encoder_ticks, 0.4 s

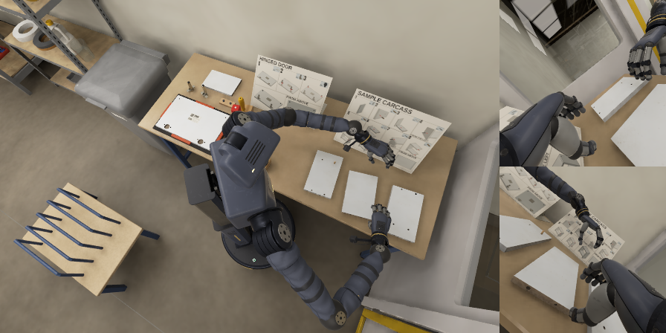R joints 36 59 -57 92 125 -28 -71, 544 -208 64, 25 38 -89, 49 75 45, 57, tips 15 11 124, 21 83 125, 4 83 125, -13 83 122, -27 86 109. L joints 50 21 -52 71 83 -34 -37, 670 1 116, 26 -41 -87, -51 71 -48, 57, tips 15 -11 124, 21 -82 125, 4 -83 125, -12 -83 122, -27 -85 109. Torso joints 721. Base. Camera 62 -346 1282, 1 41 -91, 96 -27 -11
2456,2715,1394,3100,3469,1731,1235,57,15,11,124,21,83,125,4,83,125,-13,83,122,-27,86,109,2614,2292,1452,2855,2994,1658,1631,57,15,-11,124,21,-82,125,4,-83,125,-12,-83,122,-27,-85,109,721,0,0,2048

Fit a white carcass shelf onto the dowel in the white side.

2456,2716,1393,3102,3468,1732,1236,57,15,11,124,21,83,125,4,83,125,-13,83,122,-28,86,109,2643,2147,1492,2589,3126,1597,1336,56,15,-11,124,21,-83,126,4,-83,125,-12,-83,122,-27,-86,109,721,0,0,2048
